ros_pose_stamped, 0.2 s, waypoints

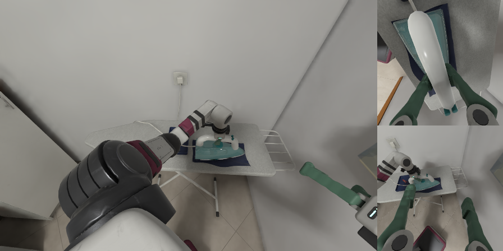R 414 -40 1275, 61 57 -55, 48 -82 -31, 100. L 530 317 991, 19 10 -98, 70 68 21, 17. Camera 107 63 1565, 47 53 -70, 75 -66 0
right_pose: {position: {x: 0.4141, y: -0.0402, z: 1.2755}, orientation: {x: -0.866, y: -0.159, z: -0.400, w: 0.253}}
right_gripper: {position: 0.1000}
left_pose: {position: {x: 0.5299, y: 0.3173, z: 0.9912}, orientation: {x: 0.388, y: 0.915, z: 0.084, w: 0.066}}
left_gripper: {position: 0.0166}

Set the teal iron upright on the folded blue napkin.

right_pose: {position: {x: 0.4120, y: -0.0417, z: 1.2762}, orientation: {x: -0.866, y: -0.159, z: -0.401, w: 0.254}}
left_pose: {position: {x: 0.5265, y: 0.3178, z: 0.9920}, orientation: {x: 0.388, y: 0.916, z: 0.084, w: 0.066}}
left_gripper: {position: 0.0000}
